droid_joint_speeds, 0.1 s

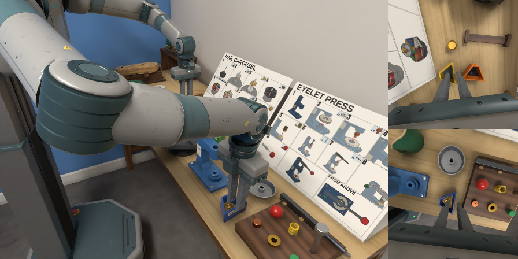R joints 66 65 -88 92 79 -71 9, 560 -490 57, 0 0 -100, 34 -94 0, 23. L joints 76 34 -101 103 74 -74 -5, 565 160 62, 0 1 -100, -97 -23 0, 21. Torso joints 850. Base. Camera 331 -933 574, 21 83 -52, 97 -24 1

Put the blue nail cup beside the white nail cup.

[-0.08, -0.05, -0.01, -0.08, -0.04, 0.09, -0.01, 0.82, 0.00, 0.00, 0.00, 0.00, 0.00, 0.00, 0.00, 0.83, 0.000, 0.000, 0.000, 0.00]
